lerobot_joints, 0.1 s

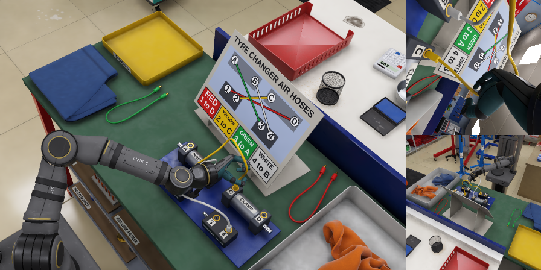R joints 130 -61 99 109 -22 -37 3, 634 -145 180, 57 -76 -32, 82 57 10, 14, tips 15 21 90, 14 58 91, 5 36 63. Torso joints 534. Base. Camera 36 -594 1315, 41 45 -80, 77 -64 4
{"j1.pos": 130.4, "j2.pos": -61.3, "j3.pos": 99.2, "j4.pos": 108.7, "j5.pos": -21.7, "j6.pos": -36.8, "j7.pos": 3.4, "grip.pos": 17, "thumb_x.pos": 14.5, "thumb_y.pos": 20.9, "thumb_z.pos": 90.3, "index_x.pos": 14.1, "index_y.pos": 58.2, "index_z.pos": 91.3, "middle_x.pos": 5.3, "middle_y.pos": 36.4, "middle_z.pos": 62.5, "t1.pos": 533.5, "forward.pos": 0.0, "left.pos": 0.0, "turn_left.pos": 0.0}

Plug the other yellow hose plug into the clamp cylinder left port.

{"j1.pos": 130.6, "j2.pos": -58.1, "j3.pos": 97.3, "j4.pos": 104.2, "j5.pos": -26.8, "j6.pos": -29.3, "j7.pos": 4.5, "grip.pos": 17, "thumb_x.pos": 14.1, "thumb_y.pos": 20.4, "thumb_z.pos": 91.0, "index_x.pos": 13.8, "index_y.pos": 58.0, "index_z.pos": 91.4, "middle_x.pos": 5.2, "middle_y.pos": 36.5, "middle_z.pos": 62.0, "t1.pos": 533.6, "forward.pos": 0.0, "left.pos": 0.1, "turn_left.pos": 0.0}
